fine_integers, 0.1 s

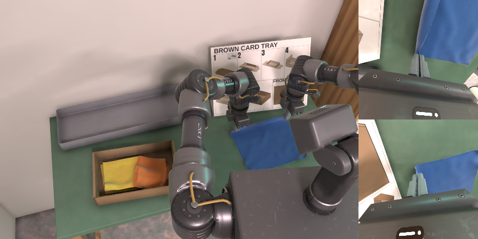R 628 -179 57, 0 0 -100, -98 -20 0, 2. L 581 39 58, 1 -4 -100, -98 -21 0, 2. Base. Camera -242 295 1203, 61 -2 -79, -6 -100 -2
62792,-17914,5742,24371,-19815,-8,240,58140,3897,5772,24278,-19602,473,181,0,0,0

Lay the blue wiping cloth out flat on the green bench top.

63793,-17631,4505,24372,-19809,11,45,59162,4161,4575,24292,-19609,520,117,0,1,0
